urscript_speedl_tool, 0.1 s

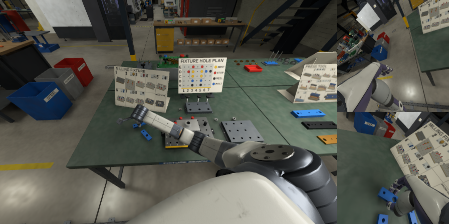R -197 596 457, 0 100 0, -45 0 89, 22, tips 14 28 124, 24 64 126, 6 65 125, -10 40 61, -21 40 55. L -579 280 24, 0 100 0, 47 0 -88, 96, tips 15 12 123, 21 -106 124, 4 -106 125, -13 -107 122, -28 -104 102. Base. Head -28 47. Camera 1496, 0 73 69, 100 0 0

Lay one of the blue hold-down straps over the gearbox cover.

speedl(in_tool([-0.111, -0.144, -0.036, -0.02, -0.01, -0.79]), a=5) # right
rq_move(236) # right
set_thumb([0.000, 0.000, 0.000]) # right
set_index([0.000, 0.000, 0.000]) # right
set_middle([0.000, 0.000, 0.000]) # right
set_ring([0.000, 0.000, 0.000]) # right
set_little([0.000, 0.000, 0.000]) # right
speedl(in_tool([0.000, 0.000, 0.000, 0.00, 0.00, 0.00]), a=5) # left
rq_move(0) # left
set_thumb([0.000, 0.000, 0.000]) # left
set_index([0.000, 0.000, 0.000]) # left
set_middle([0.000, 0.000, 0.000]) # left
set_ring([0.000, 0.000, 0.000]) # left
set_little([0.000, 0.000, 0.000]) # left
set_base([0.000, 0.000, 0.00])
set_head([0.00, 0.00])
